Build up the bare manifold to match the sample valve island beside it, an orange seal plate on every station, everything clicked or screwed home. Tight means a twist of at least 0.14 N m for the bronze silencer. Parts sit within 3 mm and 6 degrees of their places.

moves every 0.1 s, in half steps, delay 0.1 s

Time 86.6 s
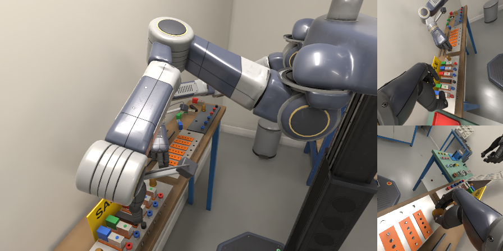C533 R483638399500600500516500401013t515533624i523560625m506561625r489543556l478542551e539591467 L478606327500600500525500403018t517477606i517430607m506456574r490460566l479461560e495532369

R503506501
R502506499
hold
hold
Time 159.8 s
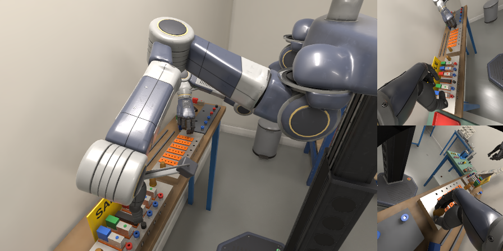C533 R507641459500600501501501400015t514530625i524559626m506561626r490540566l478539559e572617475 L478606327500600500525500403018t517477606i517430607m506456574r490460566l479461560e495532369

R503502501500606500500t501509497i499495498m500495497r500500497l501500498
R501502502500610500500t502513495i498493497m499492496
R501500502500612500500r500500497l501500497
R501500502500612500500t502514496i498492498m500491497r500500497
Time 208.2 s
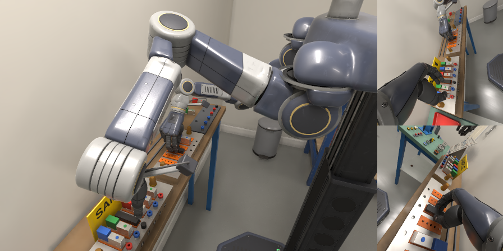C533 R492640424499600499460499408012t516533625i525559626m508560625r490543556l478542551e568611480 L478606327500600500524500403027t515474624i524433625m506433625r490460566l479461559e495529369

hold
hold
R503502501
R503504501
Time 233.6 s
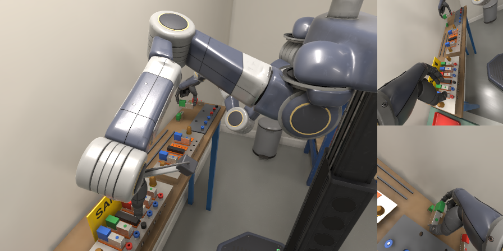C533 R501625488500600500404500526044t515505624i516584625m506545562r490543556l478542551e557614426 L478606327501600500524500403027t515474624i524433625m506433625r490460566l479461559e495529369

R486498395499504498500e551516448
R488496394500504500500e549514453
R488496394498504501500e548512459
R486498395498504501500e545506465
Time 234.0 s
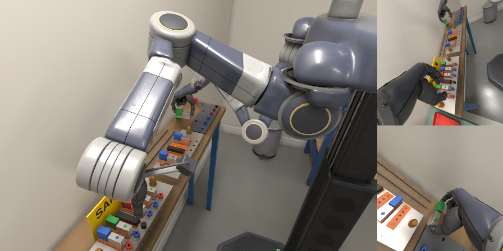C533 R498624461500600500405500530044t515505624i516584625m506545562r490543556l478542551e569617416 L478606327501600500524500403027t515474624i524433625m506433625r490460566l479461559e495529369

R483500394500504500500
R483500394500504500500
R485500393499504498500
R486500395497504499500
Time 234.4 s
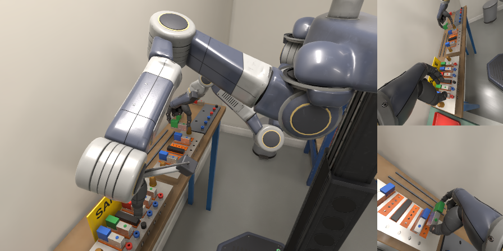C533 R494624440500600500406500533044t515505624i516584625m506545562r490543556l478542551e578618410 L478606327500600500524500403027t515474624i524433625m506433625r490460566l479461559e495529369

R487504397498504501500e519490469
R486510402e517488469
R490526425500502500500
R494542453
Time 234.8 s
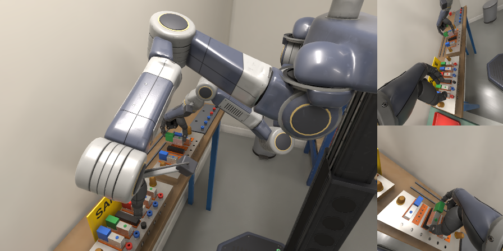C533 R491628420500600500406500535044t515505624i516584625m506545562r490543556l478542551e582616405 L478606327500600500524500403027t515474624i524433625m506433625r490460566l479461559e495529369

R499542478
R501530495
R503516501
hold
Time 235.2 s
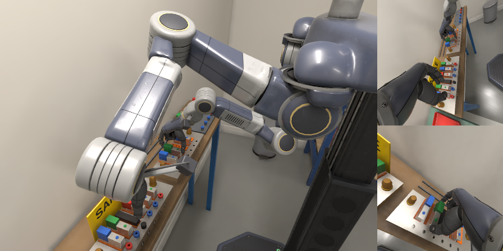C533 R490635417500600500406500535044t515505624i516584625m506545562r490543556l478542551e585619407 L478606328501600500524500403027t515474624i524433625m506433625r490460566l479461559e495529369

hold
hold
hold
hold
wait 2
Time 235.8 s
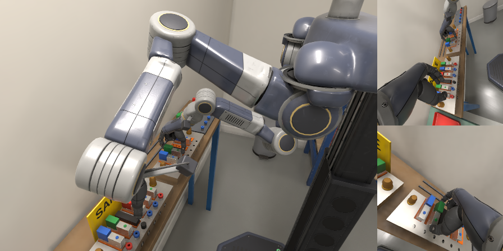C533 R490635417500600500406500535044t515505624i516584625m506545562r490543556l478542551e585619407 L478606327501600500524500403027t515474624i524433625m506433625r490460566l479461559e495529369

hold
hold
R504498502
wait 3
R500496500503502501500
R497496499505502501500
hold
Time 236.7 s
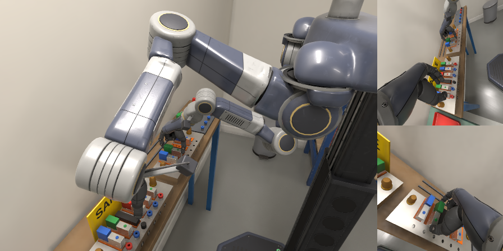C533 R490635417500600501407499536044t515505624i516584625m506545562r490543556l478542551e585618407 L478606327500600500524500403027t515474624i524433625m506433625r490460566l479461559e495529369

Rt503534496i502469494
R503500501
R501504502
R501506502
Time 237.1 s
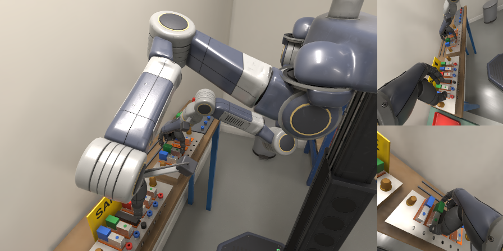C533 R490635417500600502407499536044t516505625i514584625m506545562r490543556l478542551e585618407 L478606327501600500524500403027t515474624i524433625m506433625r490460566l479461559e495529369

R503506501
hold
hold
hold
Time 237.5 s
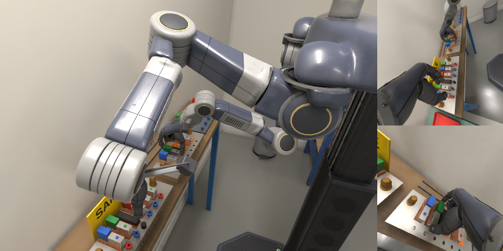C533 R489636416500600502407499536044t516505625i514583625m506545562r490543556l478542551e585619407 L478606327500600500524500403027t515474624i524433625m506433625r490460566l479461559e495529369

hold
R504502502t501534495
R504504502500502500500
R503508501
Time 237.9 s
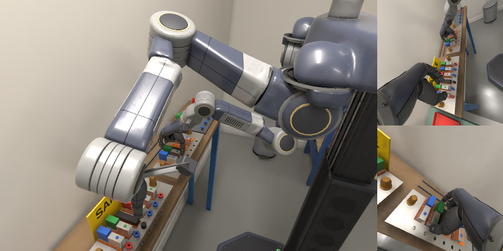C533 R489637417500600502407499536044t516505625i514584625m506545562r490543556l478542551e585619408 L478606327501600500524500403027t515474624i524433625m506433625r490460566l479461559e495529369

R503508501
R504508502
hold
R504500502
R504496502
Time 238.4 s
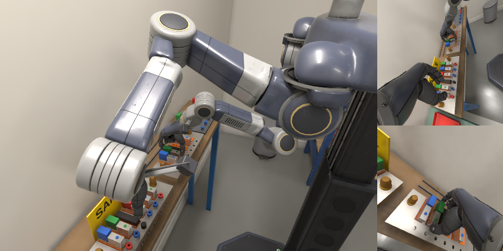C533 R489637416500600502407499536043t515506625i514584625m506545562r490543556l478542551e585619408 L478606327500600500524500403027t515474624i524433625m506433625r490460566l479461559e495529369

R504496502
hold
Rt501533496i504468494
hold
hold
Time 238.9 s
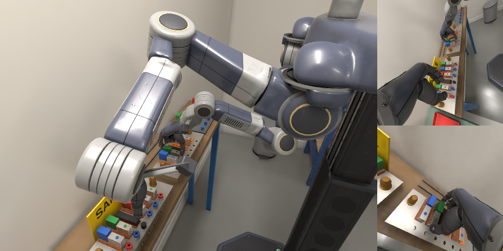C533 R489637417500600502407499537045t516505625i515585625m506545562r490543556l478542551e585619408 L478606327501600500524500403027t515474624i524433625m506433625r490460566l479461559e495529369

Rt500517499i501483498
R503498501t499500500i499500500
Rt499499500i499502500
R503498501t500498500i500503500
Rt500497500i500503500
Rt500494500i500508500m500499503r500499502l500499501
Ri500507500m500498507r500496504l500499503
Rt499499500m500498507r500499505
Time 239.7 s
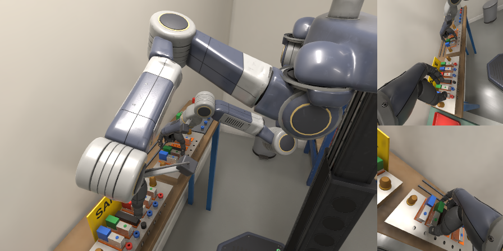C533 R489637417500600502407499537055t516498625i515594625m506544565r490542558l478541552e585619408 L478606327500600500524500403027t515474624i524433625m506433625r490460566l479461559e495529369

R503498501t499499500i500503500m500500506r500499503l501499505
R504484507500496500500m500501505r500501505
R505468518500490500500t500499500m500501504l500500503
R511472551503474501500l500500502
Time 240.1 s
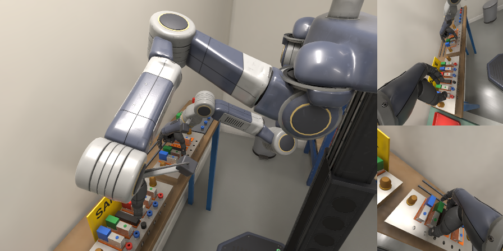C533 R490634417500600503406499534057t515497625i515596625m506543572r490541563l478540557e584619407 L478606327501600500524500403027t515474624i524433625m506433625r490460566l479461559e495529369

R516486585504456500500r500500502
R521496605503448498500m500500501e482514540
R520498608504444500500r500499501l501500501e470508536
R518500605505444501500r500499501e456502536
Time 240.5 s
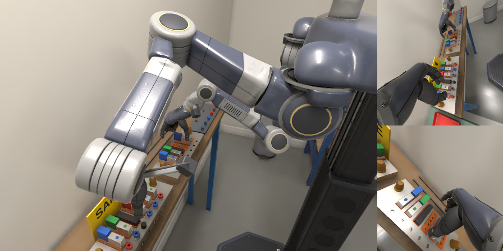C533 R493632436499600505400499502058t515497625i515597625m506544574r490541565l478540558e580621416 L478606327500600500524500403027t515474624i524433625m506433625r490460566l479461559e495529369

R517500603505444501500l500499501e441494538
R514500600505444501500l500499501e430484542
R512504601505444501500e425478550
R508504603505444501500e420472562
